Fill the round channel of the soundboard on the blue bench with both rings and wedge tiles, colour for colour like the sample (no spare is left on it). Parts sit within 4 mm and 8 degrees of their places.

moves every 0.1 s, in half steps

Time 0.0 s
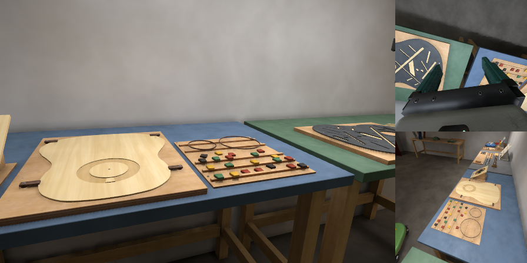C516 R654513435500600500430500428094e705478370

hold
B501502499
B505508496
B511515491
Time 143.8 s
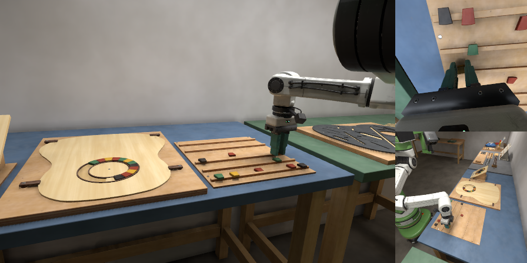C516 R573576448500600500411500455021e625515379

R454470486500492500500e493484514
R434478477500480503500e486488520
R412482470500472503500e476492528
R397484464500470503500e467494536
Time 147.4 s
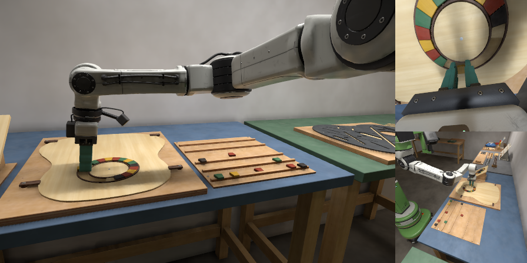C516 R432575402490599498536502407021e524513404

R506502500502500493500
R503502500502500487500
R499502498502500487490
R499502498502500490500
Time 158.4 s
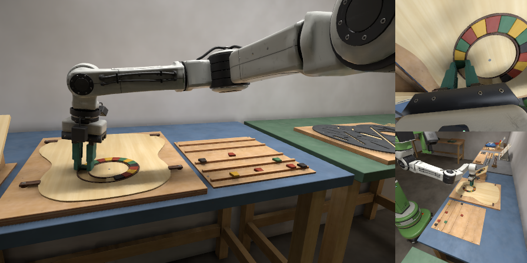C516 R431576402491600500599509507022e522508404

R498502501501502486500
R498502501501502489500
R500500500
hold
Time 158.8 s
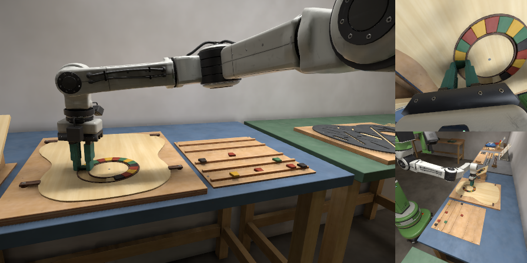C516 R431576402499600500600501506022e517506402

hold
hold
R500500500500500500515
R500500500500500500512
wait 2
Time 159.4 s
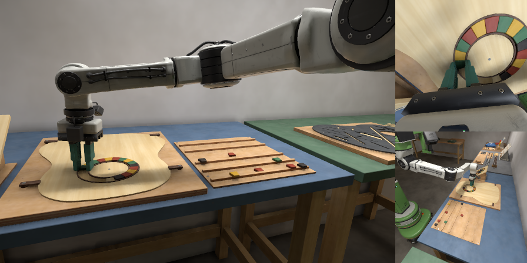C516 R431576402499600500600501506022e517506402

hold
hold
R500494500
R500484500
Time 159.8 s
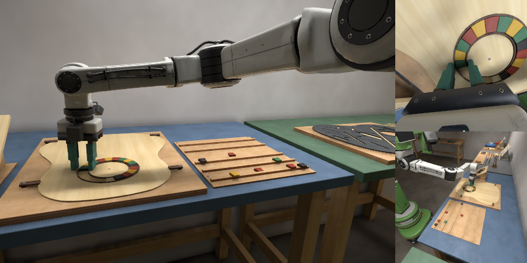C516 R430575402499600500600501506034e517506402

R511474504500506500500
R531470508500514500500
R554470517500524500500
R576474528500536500500
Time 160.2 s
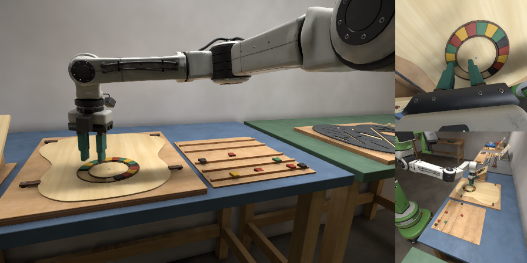C516 R439569405499600500600501492034e523504406

R592480535500542500500e590488532
R602484534499544498500
R606488533499544498500
R608492535499544498500
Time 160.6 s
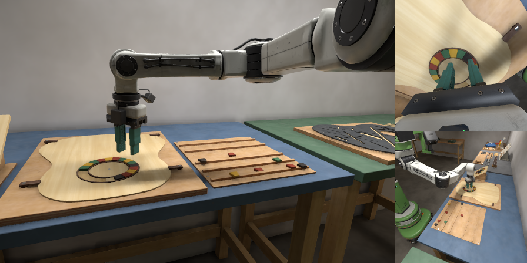C516 R461566413499600500592501461034e544503411

R606496536499544498500e603500507
R608500537499542498500e601498501
R608502537499542498500e603504494
R611506535499544498500e602510487
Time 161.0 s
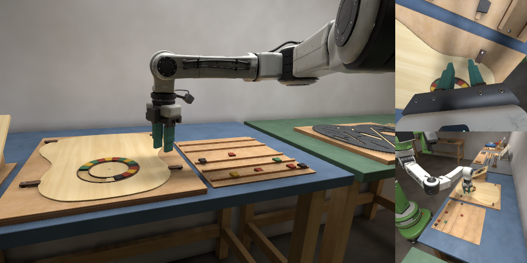C516 R484566421499600500574500433034e567504412

R608508535500544500500e599508481
R601510533502544499500e591506478
R586514527500540497500
R568518521499536498500
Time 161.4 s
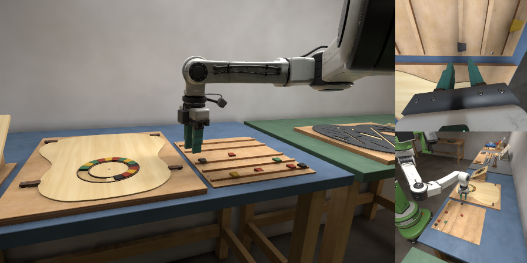C516 R502568427500600501553500415034e586506408

R546518514500528500500
R526518509500518500500
R512514505500510500500
R506508500
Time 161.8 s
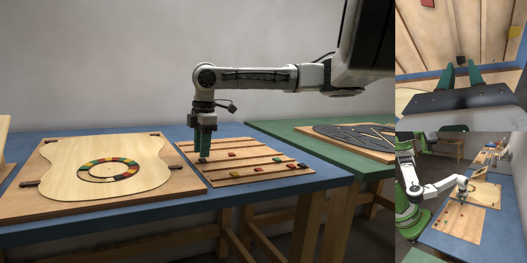C516 R509572429500600500539500408034e592509405

R502504499
hold
hold
R500498500
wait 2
R499512498500502500500
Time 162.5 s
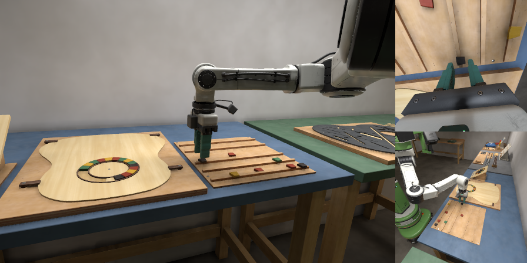C516 R509573429500600500539500408034e592509405

R497524500500504500500
R497524500500504500500
R500514500
hold
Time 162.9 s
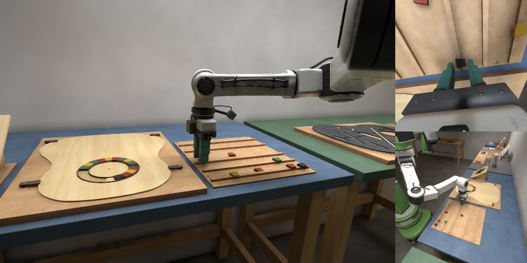C516 R509577429500600500537500407034e591512404

hold
R500500500500500500479
hold
hold
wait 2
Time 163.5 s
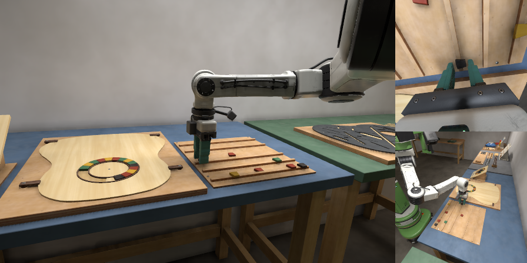C516 R509577429500600500537500407033e591512404

hold
hold
hold
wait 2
R499488498
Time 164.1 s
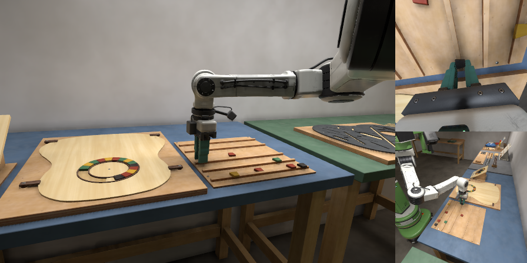C516 R509577429500600500537500407022e591512404

R495478497500498500500
R479474491500490500500e483478511
R459472482500480500500
R434472472498466501500
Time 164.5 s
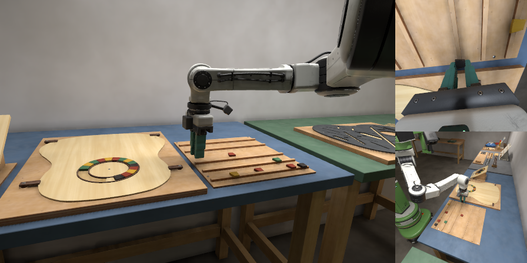C516 R504572427500600500544500410022e588508406

R415474462498454504500
R404480458498444504500
R400484456501438504500e415486520
R396492454501436504500e406486516
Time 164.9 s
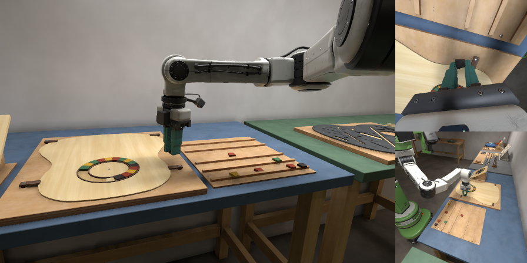C516 R485568418498600499575501434022e572506411

R392498453500436506500e404492510
R392500453500438506500
R396498454502438506500
R399500455504436507500
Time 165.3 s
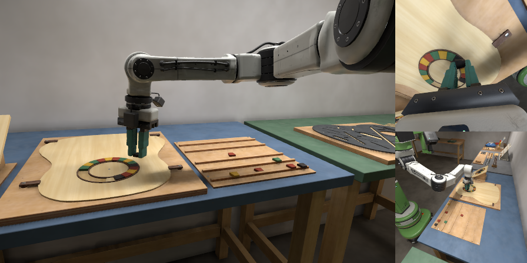C516 R465568409496600497595503470022e551505412

R400506456504436507500e409496488
R403508459502438506500
R408510465502442506500
R426512471502452506500
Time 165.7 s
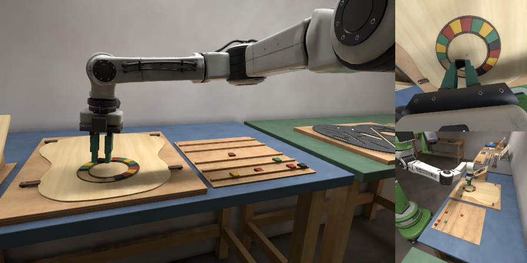C516 R441569400493600496597508522022e531505408

R447514477502464506500
R466514484501476504500
R479512491501486502500
R492508496501494502500
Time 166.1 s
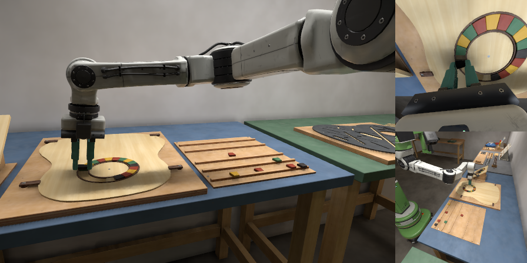C516 R432572396491599496591510541022e523507405

R497504500
hold
hold
hold
R501504502
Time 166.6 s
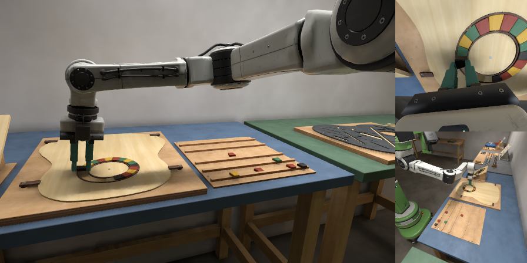C516 R432573396490599496590511541022e523507405

R501510504
R501512504
R501508502500502500500e500498500
R503504503500504500500
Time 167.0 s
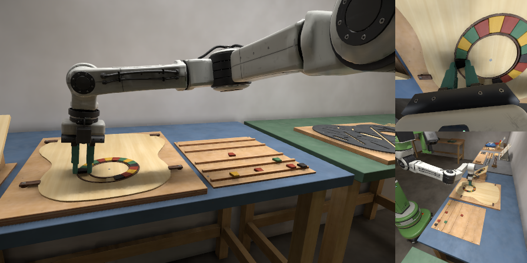C516 R432575397490599496591510541022e523508405

R504500505502506499500
R504500505502506493500
R500502503504506489500
R498502501505504488500
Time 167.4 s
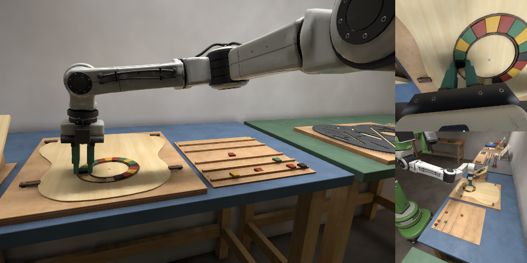C516 R432576397495600498593506537022e521507404

R500500500505502490500
hold
hold
R500498500500500500515
R500498500500500500512
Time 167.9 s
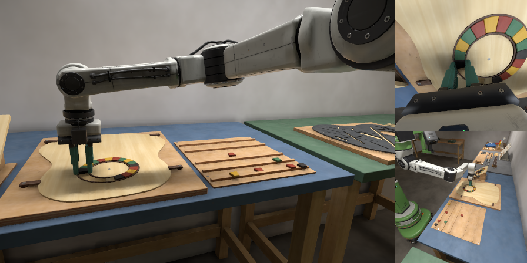C516 R432576397499600500593501536022e518506403

hold
hold
hold
hold
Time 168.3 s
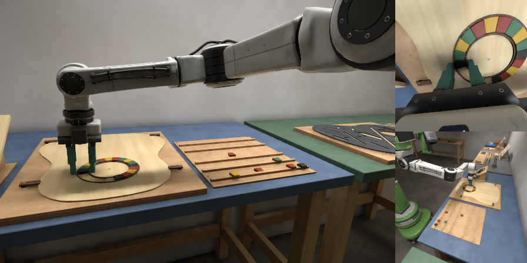C516 R432576398499600500593501536034e518506403

hold
R500490500
R503482500
R521476503500510500500
R545476509499520498500
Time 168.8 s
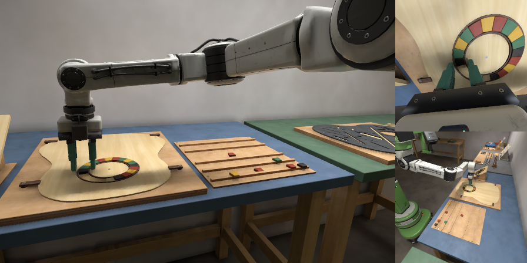C516 R433573397499600500593501536034e520505404

R571478516499528498500e569486529
R591482518500532500500e587488531
R609484521500536500500e607492530
R619486520499536498500
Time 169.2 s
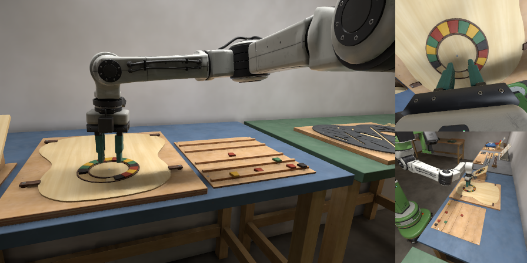C516 R452569402499600500599501511034e538503410

R626488522499536498500
R629492522499536498500
R630498521499536498500e628498497
R632502520499534498500e630494487
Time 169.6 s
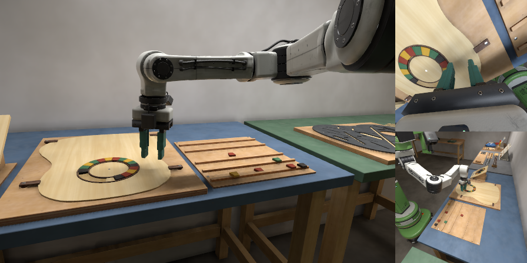C516 R479567406499600500599501485034e566503412

R630500521500534497500
R630498521500536497500
R629498522499536498500
R630500524500536500500
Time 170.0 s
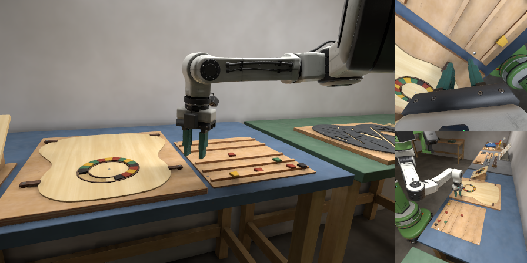C516 R507567411499600500591501459034e593503405

R628500525500536500500e614492440
R630500527499534498500
R628502525499534498500
R629506522499536498500
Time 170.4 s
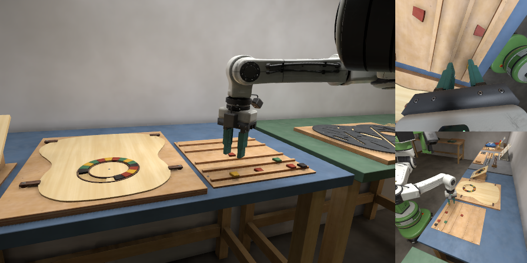C516 R535567417499600500578500437034e617502391

R629508522500536500500
R624508523502536499500e573492420
R615508521500536497500
R599508518499534498500
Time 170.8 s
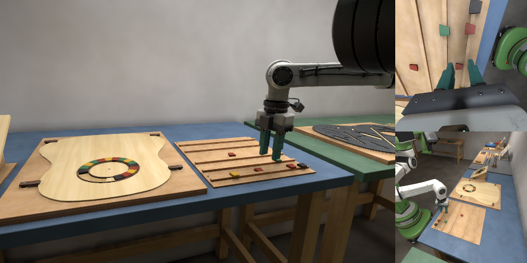C516 R561569421500600500558500418034e633501374

R578510515500534500500
R557512512502532499500
R538514507502524499500
R522512505500514500500
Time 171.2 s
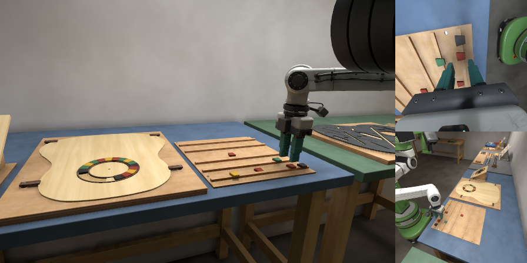C516 R575572424500600500538500408034e638503366

R510506502
R503504500
R500502500
hold
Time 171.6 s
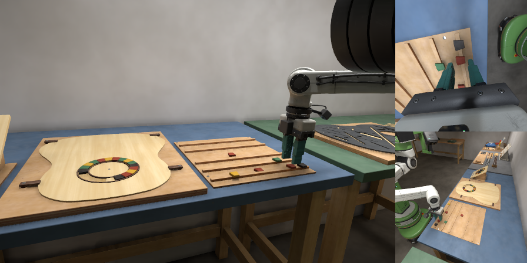C516 R576573424500600500536500407034e638504365

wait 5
R499498498
hold
hold
R500500500
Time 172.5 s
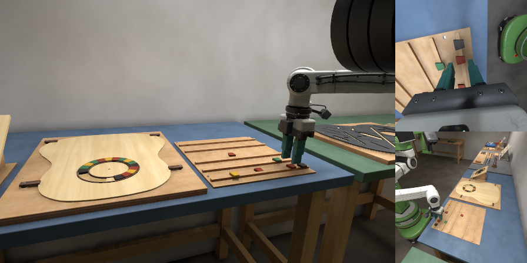C516 R576573424500600500536500407034e638504365

R500502500
R500514500500502500500
R499524498
R499524498
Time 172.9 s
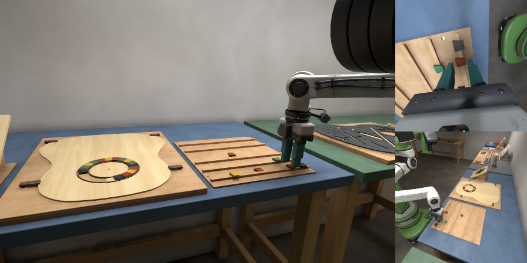C516 R576576424500600500535500406034e638506365

R499514498
R500506500
hold
hold
R500498500500500500479
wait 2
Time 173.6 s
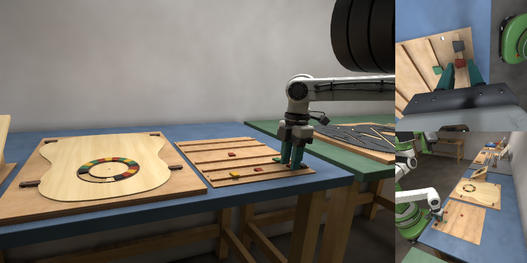C516 R576577424500600500535500407034e638507365

hold
hold
hold
hold
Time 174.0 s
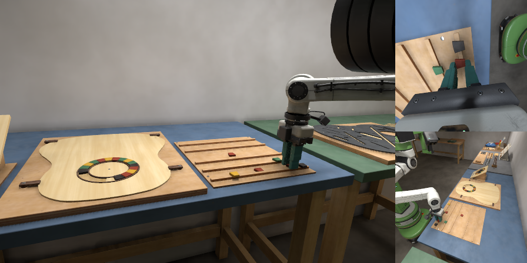C516 R576577424500600500535500407022e638507365

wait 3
R499490498
R495482497500498500500
R478476492500490500500
R454474489500480500500e488480526
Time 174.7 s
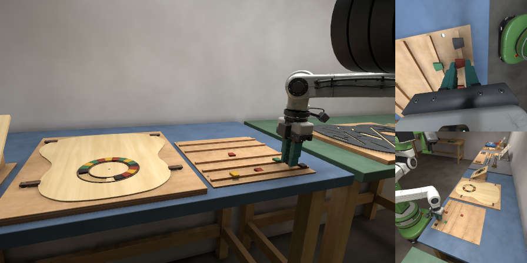C516 R574574423500600500538500408022e638505366

R426476484498468501500e475480545
R404480479497458503500
R388486476498454501500
R382488474500454503500
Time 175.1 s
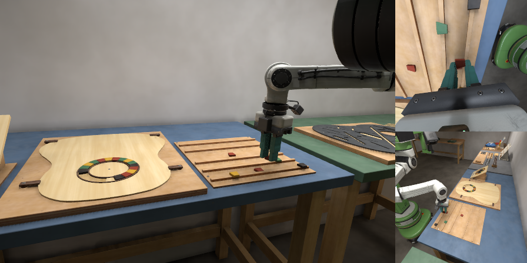C516 R555570419499600499563500422022e630503378

R377490473498456504500
R379492474498456504500
R377496473500454503500e413500574
R379496471500454503500e405498570
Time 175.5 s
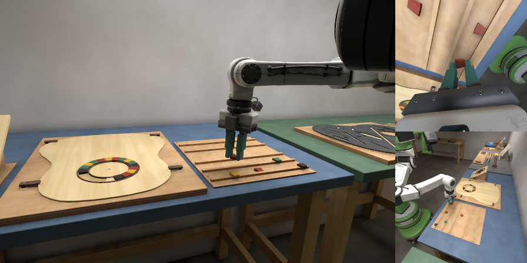C516 R528568413498600498585501447022e613503394

R379496471500456503500e400500564
R380496473500456506500
R379496474500454506500
R376498474501454504500
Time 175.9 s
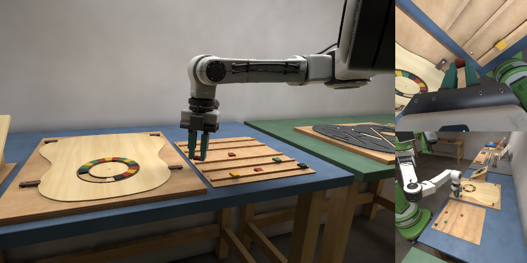C516 R506568408496600497597503474022e590504406

R375498472501454504500
R377496473501456504500e380498525
R377500473501456504500e381494517
R377504473501456504500e379496508
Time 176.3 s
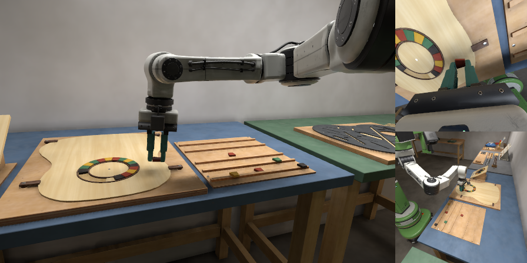C516 R476568401495600495599505512022e564504412

R377508473501454504500e381502498
R382508474502454506500e387504490
R389508474501456507500e398504484
R400508475501456507500e408500481
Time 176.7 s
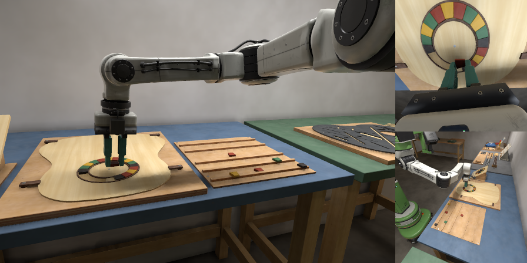C516 R450570395494600494589508545022e539504410

R421508481502460506500e426500481
R443508488502468506500e447502484
R464510494501478504500e468510487
R479510497501486502500e479508491
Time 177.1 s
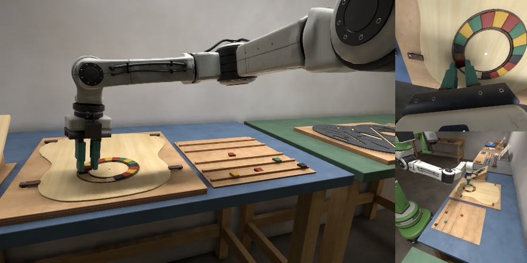C516 R437572392492599493575510565022e526505407

R490508498
R497504500500498500500
hold
hold
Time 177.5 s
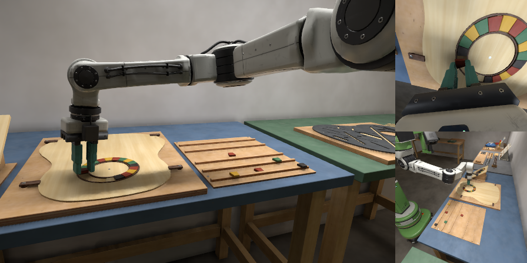C516 R435573392493599493573510568022e525506406

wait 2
R500506497
R500512497
R500512500
R500508503
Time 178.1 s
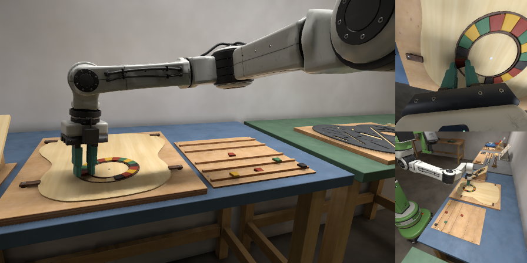C516 R435575392493599493573510567022e525507406

R501504504501504502500
R502502506502508499500
R501502504503508495500
R500502503508504491500
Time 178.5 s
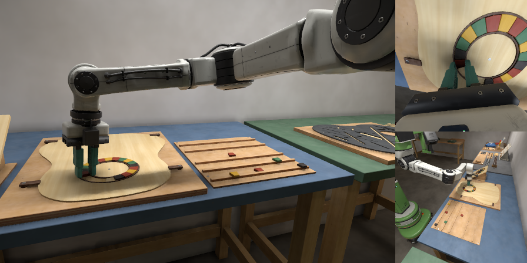C516 R436576393493600494576509565022e524507405

R498500501508502491500
R497500500508502494500
hold
R500500500502500499500
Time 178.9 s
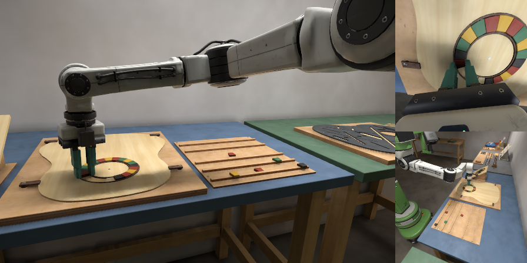C516 R435576393499600500577501564022e521506404

R500500500
hold
hold
R502500499500500500515
R502500499500500500512
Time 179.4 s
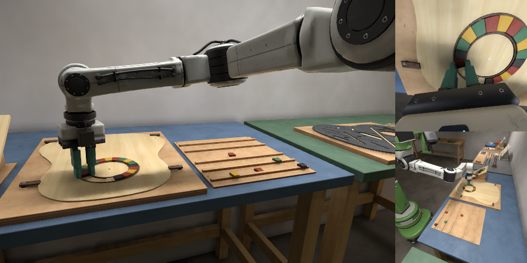C516 R435576393499600500577501564022e521506404

R500500500
hold
hold
hold
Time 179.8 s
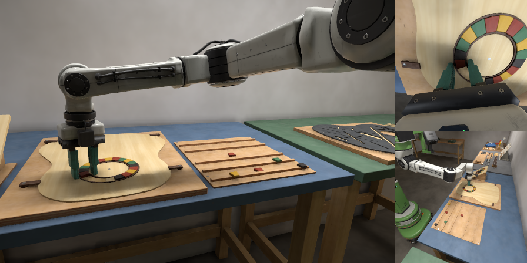C516 R435576393499600500577501564034e520506404

R500498500
R502490499
R504480499500502500500
R520472502500510500500
